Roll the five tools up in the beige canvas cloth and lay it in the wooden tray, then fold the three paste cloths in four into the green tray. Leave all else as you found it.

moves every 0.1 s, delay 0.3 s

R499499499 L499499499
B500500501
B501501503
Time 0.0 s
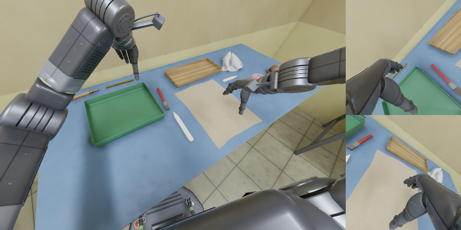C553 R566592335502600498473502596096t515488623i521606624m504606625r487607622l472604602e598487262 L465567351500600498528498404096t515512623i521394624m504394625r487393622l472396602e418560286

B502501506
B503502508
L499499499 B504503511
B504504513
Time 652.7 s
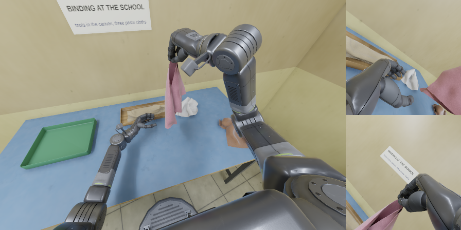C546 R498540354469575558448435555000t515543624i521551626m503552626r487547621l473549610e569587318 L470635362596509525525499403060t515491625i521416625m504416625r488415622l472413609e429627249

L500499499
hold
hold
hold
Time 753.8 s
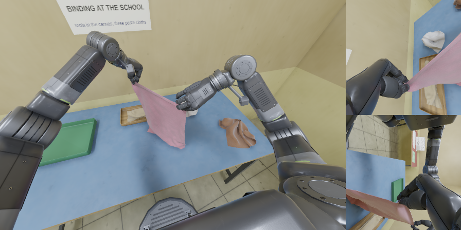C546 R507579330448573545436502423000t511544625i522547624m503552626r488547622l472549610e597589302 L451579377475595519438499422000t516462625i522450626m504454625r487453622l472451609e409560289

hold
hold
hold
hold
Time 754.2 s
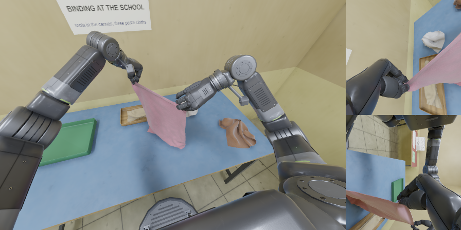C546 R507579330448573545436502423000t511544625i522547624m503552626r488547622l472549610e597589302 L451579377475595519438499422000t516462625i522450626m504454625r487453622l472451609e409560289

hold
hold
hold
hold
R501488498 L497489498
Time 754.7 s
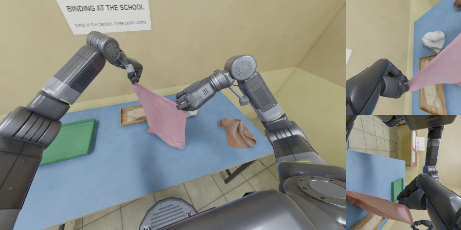C546 R507579330448573545436502423000t511544625i522547624m503552626r488547622l472550610e597589302 L451579377475595519438499422000t516462625i522450626m504454625r487453622l472451609e409560289

R501477498 L497478498
R500470498 L497470497
R499470497 L497471497
R499471497 L497472498
R499472497 L498474498
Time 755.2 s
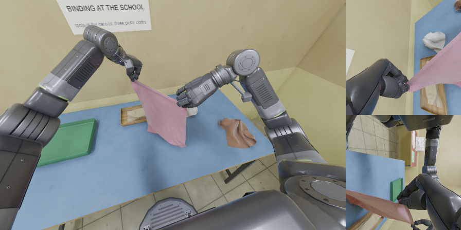C546 R507572330448573545436502423000t511544625i522547624m503552626r488547622l472549610e596586305 L451573377475595519438499422000t516461625i522450626m504454625r487453622l472451609e409556290

R500481498 L498481498
hold
hold
hold
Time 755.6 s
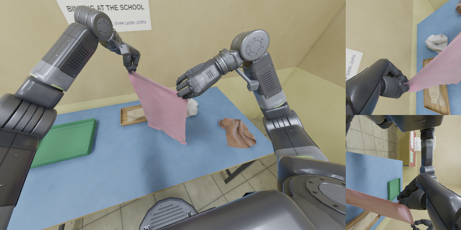C546 R507563330449573545436502423000t511544625i522547624m503552626r488547622l472549610e593581309 L451564376475595518438499422000t516462625i522450626m504454625r487453622l472451609e411552291

hold
R499498497
hold
hold
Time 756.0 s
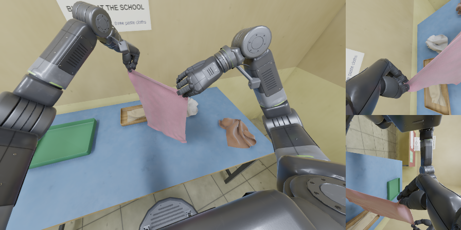C546 R507563330449573545436502423000t511544625i522547624m503552626r488547622l472549610e593580310 L451563376475595519438499422000t516462625i522450626m504454625r487453622l472451609e411550291

hold
hold
hold
hold
hold
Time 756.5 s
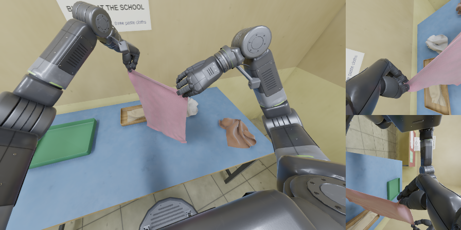C546 R507563330449573545436502423000t511544625i522547624m503552626r488547622l472549610e593580310 L451563376475595519438499422000t516462625i522450626m504454625r487453622l472451609e411550291

hold
hold
hold
hold
hold
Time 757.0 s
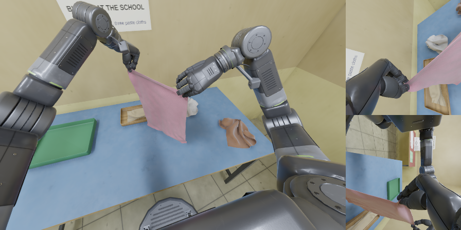C546 R507563330449573545436502423000t511544625i522547624m503552626r488547622l472550610e593580310 L451563376475595519438499422000t516462625i522450626m504454625r487453622l472451609e411550291

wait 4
R496509494499500498500 L492508492
R491522489498500497500 L487517484e478514490
R484536481497500496500 L478529476
R479543475496500496500 L474535471
R475547470 L471540467
R474545467 L472541467
R473542465500500499500 L472541467
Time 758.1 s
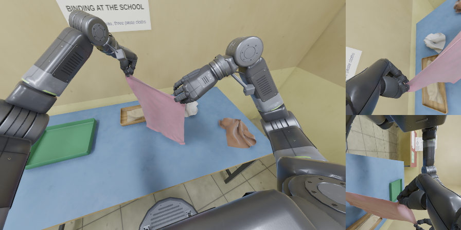C546 R503572326451576543436502423000t511544625i522547624m503552626r488547622l472549610e592586307 L445570370475595519438499422000t516462625i521450626m504454625r487453622l472451609e400558285

R472541463 L472540466
R471540463 L473537465
R470540462 L473537464
R471538461 L472536464
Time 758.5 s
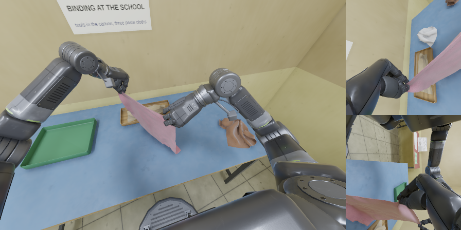C546 R494588316453578542436502423000t511544625i522547624m503552626r488547622l472549610e591594304 L437584360475595519438499422000t516462625i521450626m504454625r487453622l472451609e390568276

R472536460 L470536464
R471536460 L469535464
R470535461 L470533464e477504452
R473530463 L473527467
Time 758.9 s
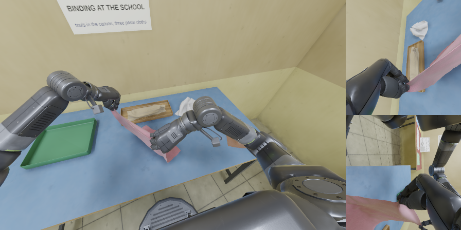C546 R483604302453578542436503423000t511544625i522547624m503552626r488547622l472549610e585604300 L427599347475595519438499422000t516462625i521450626m504454625r487453622l472451609e379577261

R477524466 L477522469
R483516474 L483515476
R488511482 L487510483
R495505491 L493504491
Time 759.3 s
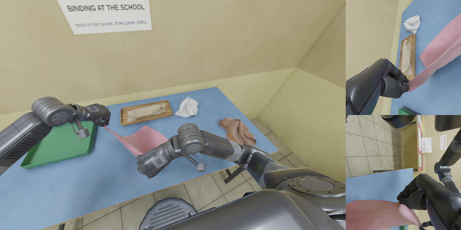C546 R470619287453578542436503423000t511544625i522547624m503552626r488547622l472549610e574617292 L414613333475595519438499422000t516462625i521450626m504454625r487453622l472451609e370579240

hold
R501500499 L500499500
hold
L500499500
